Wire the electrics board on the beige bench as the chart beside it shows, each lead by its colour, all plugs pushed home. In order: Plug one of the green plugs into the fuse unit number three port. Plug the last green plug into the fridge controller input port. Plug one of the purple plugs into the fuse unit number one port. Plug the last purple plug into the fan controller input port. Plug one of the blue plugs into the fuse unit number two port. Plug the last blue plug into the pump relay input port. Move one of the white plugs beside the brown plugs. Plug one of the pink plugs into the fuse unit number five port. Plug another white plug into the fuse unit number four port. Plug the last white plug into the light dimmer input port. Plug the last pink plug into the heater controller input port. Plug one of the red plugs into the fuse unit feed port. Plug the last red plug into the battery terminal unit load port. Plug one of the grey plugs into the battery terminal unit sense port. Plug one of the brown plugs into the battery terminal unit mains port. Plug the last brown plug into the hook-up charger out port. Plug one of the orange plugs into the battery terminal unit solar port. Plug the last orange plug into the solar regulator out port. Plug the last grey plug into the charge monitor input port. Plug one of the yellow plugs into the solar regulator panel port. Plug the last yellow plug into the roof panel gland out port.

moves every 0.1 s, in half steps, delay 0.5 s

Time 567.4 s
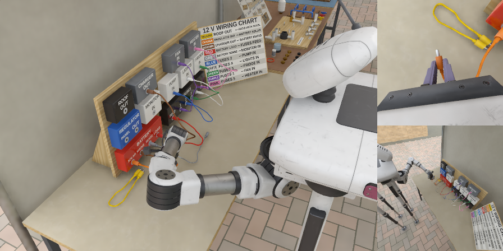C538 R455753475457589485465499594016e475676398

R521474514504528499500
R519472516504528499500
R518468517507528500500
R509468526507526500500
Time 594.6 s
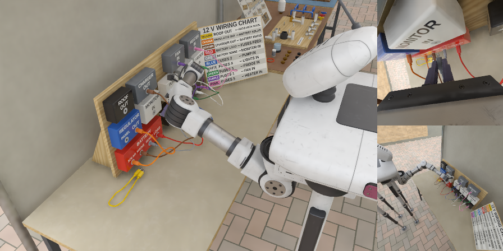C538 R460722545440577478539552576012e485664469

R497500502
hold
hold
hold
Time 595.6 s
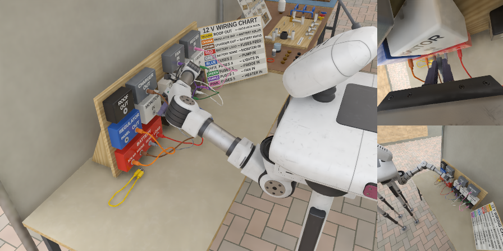C538 R457722547440577478539552576012e486664470

R496500501
R497500502499500498500
R497502502
hold
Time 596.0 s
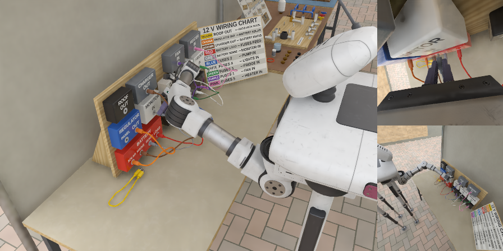C538 R456722547441578478539551577012e486665471

R498500501
R498498501
R497500500
R497500500
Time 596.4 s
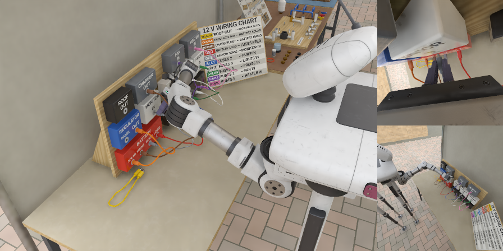C538 R456722548442578477539551577012e486665471

hold
R498500501
R497500502
R497500502
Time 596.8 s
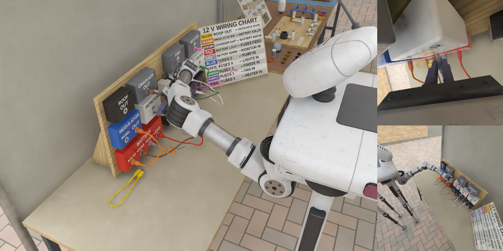C538 R455722548442578477539551577012e486666472

hold
R497500502
hold
R500500500
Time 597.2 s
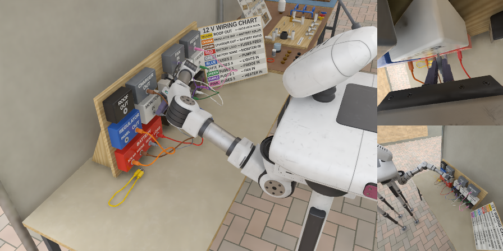C538 R455722548442578477539551577012e486666472

hold
hold
hold
hold
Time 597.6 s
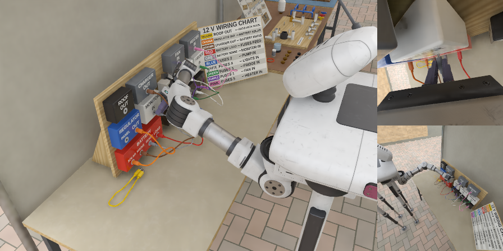C538 R455722548442578477539551576012e486666472

hold
hold
R497500502
R494500505
R488500507
R488500507
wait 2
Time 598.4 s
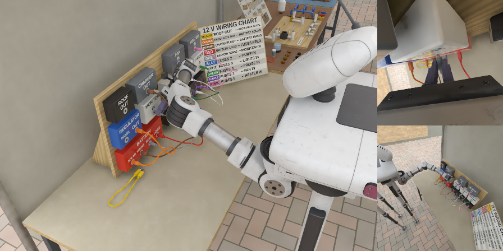C538 R455722548442578477539551577012e486666472

R489500506
R488500507
hold
hold
